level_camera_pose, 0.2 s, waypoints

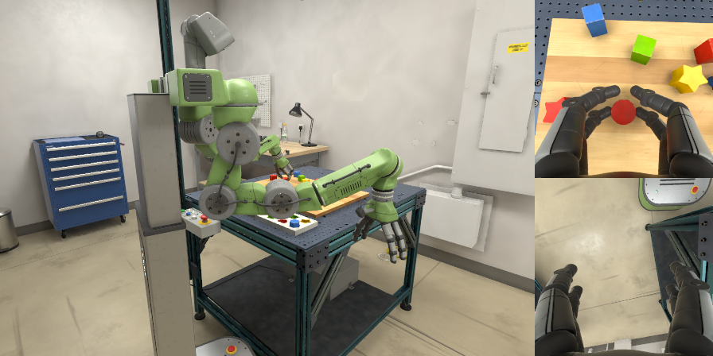R 326 434 832, 0 100 0, -46 0 89, 126, tips 18 -74 147, 18 74 147, -18 74 147, -18 -74 147. L 113 457 1782, 37 86 34, 68 0 -73, 13, tips 18 16 144, 18 -13 143, -18 -25 147, -18 25 147. Base. Camera 523, 0 25 97, 100 1 0
R582609458500600500454500589126t500500500i500500500m500500500r500500500 L528614695537586534568500427013t500500500i500500500m500500500r500500500 B500500500

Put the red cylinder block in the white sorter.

R581609458500600500454500589126 L528614695537586534568500427003t500496499i500506498m500518495r500482494
